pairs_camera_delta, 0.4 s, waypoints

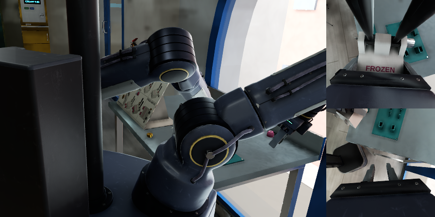R 363 106 907, -35 74 57, 69 -21 69, 34. L 96 121 1033, -11 60 79, 99 1 13, 104. Base. Camera 563, 4 -94 -34

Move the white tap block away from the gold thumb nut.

R: position x=+0 y=+0 z=+0 | L: position x=+1 y=+31 z=+0 rotation rx=+0.4 ry=+0.5 rz=-0.1 grip=-10 | base forward=+0 left=+0 turn_left=+0.0
